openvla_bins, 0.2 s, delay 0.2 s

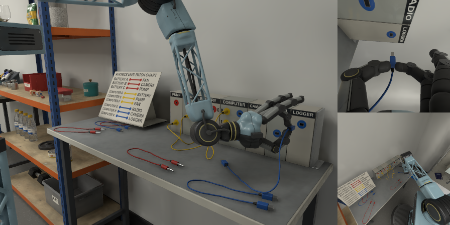R 385 47 846, 99 -5 12, -3 -98 -22, 7, tips 0 -18 158, 30 94 176, 0 12 159, -30 94 176. Base. Camera 412, -1 -97 -24

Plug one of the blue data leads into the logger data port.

136 128 137 134 129 122 0 128 128 128 128 128 128 128 128 128 128 128 128 128 128 128
